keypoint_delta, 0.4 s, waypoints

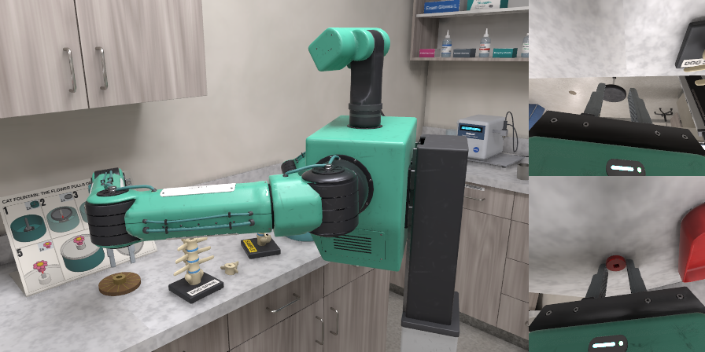R 68 663 1857, -13 82 56, -97 0 -22, 31. L -377 524 1048, 20 89 -41, 90 0 43, 38. Base. Camera 679, -1 28 96, 100 3 0

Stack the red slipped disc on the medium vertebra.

R491431490478499500493499494 L500500500 B500500500
